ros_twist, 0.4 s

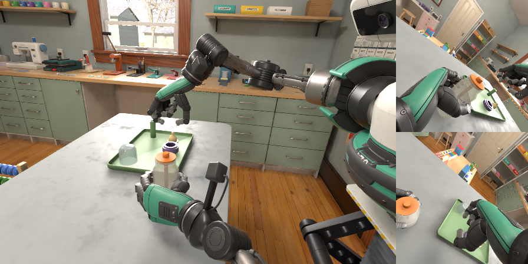R 573 -115 957, -3 0 -100, 100 4 -3, 17, tips 17 24 107, 17 70 108, 6 43 74, -10 39 65, -21 39 59. L 549 15 883, 23 -96 -18, -97 -23 -2, 49, tips 15 -12 124, 21 -76 125, 4 -76 125, -13 -78 121, -27 -90 109. Base. Camera 423 410 1174, 13 -91 -39, -99 -16 5

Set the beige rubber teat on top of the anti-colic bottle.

right_twist: {linear: {x: 0.043, y: -0.212, z: -0.048}, angular: {x: -0.02, y: -0.03, z: -0.67}}
right_gripper: {position: 0.017}
right_thumb: {thumb_x: 0.000, thumb_y: 0.000, thumb_z: 0.000}
right_index: {index_x: 0.000, index_y: 0.000, index_z: 0.000}
right_middle: {middle_x: 0.000, middle_y: 0.000, middle_z: 0.000}
right_ring: {ring_x: 0.000, ring_y: 0.002, ring_z: 0.002}
right_little: {little_x: 0.000, little_y: 0.000, little_z: 0.000}
left_twist: {linear: {x: 0.000, y: 0.000, z: 0.000}, angular: {x: 0.00, y: 0.00, z: 0.00}}
left_gripper: {position: 0.035}
left_thumb: {thumb_x: 0.000, thumb_y: 0.000, thumb_z: 0.000}
left_index: {index_x: 0.000, index_y: 0.000, index_z: 0.000}
left_middle: {middle_x: 0.000, middle_y: 0.000, middle_z: 0.000}
left_ring: {ring_x: 0.000, ring_y: 0.000, ring_z: 0.000}
left_little: {little_x: 0.000, little_y: 0.000, little_z: 0.000}
cmd_vel: {linear: {x: 0.000, y: 0.000}, angular: {z: 0.000}}
